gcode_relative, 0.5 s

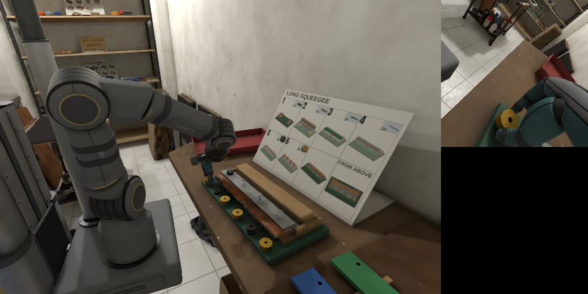R 306 110 886, 0 0 -100, -9 100 0, 12, tips 12 22 105, 12 55 105, 6 37 53. Base. Camera 176 -522 1280, 24 88 -40, 96 -29 -5

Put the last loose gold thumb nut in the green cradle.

G91 G1 X-0.2 Y0.1 Z-1.1 A0.0 B-0.1 C-0.8 S0.0
M100 (thumb) -0.7 -5.5 1.1
M100 (index) -0.7 5.0 1.8
